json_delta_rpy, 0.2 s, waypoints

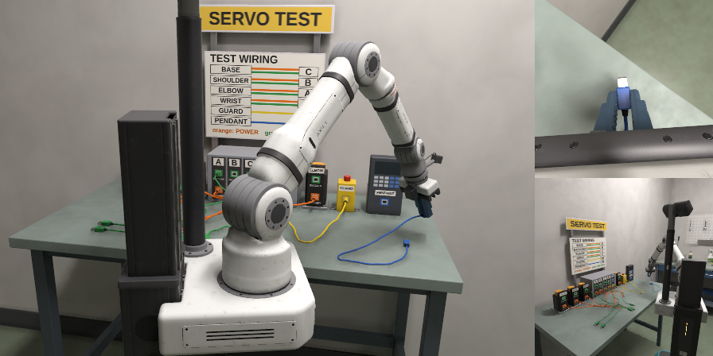R 608 388 92, 40 18 -90, 41 -91 0, 16. Base. Camera -16 -860 557, 11 96 -27, 99 -10 2

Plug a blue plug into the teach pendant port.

{"arm": {"position": {"x": 0.0, "y": 0.0, "z": 0.1}, "grip": 0.00}}
